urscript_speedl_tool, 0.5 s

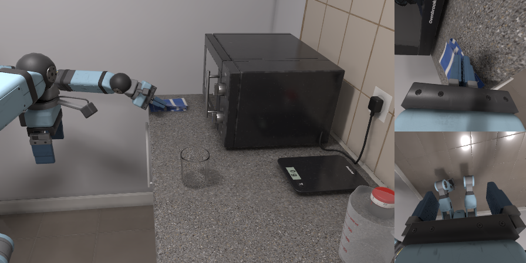R -317 432 701, 0 100 0, 14 0 -99, 94. L -117 583 1276, 85 50 13, -44 83 -35, 3. Camera 617, 2 48 88, 100 -3 0

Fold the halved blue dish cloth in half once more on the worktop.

speedl(in_tool([0.000, -0.001, 0.000, 0.00, 0.00, 0.00]), a=5) # right
rq_move(0) # right
speedl(in_tool([-0.001, 0.011, -0.004, 0.01, 0.01, 0.08]), a=5) # left
rq_move(241) # left
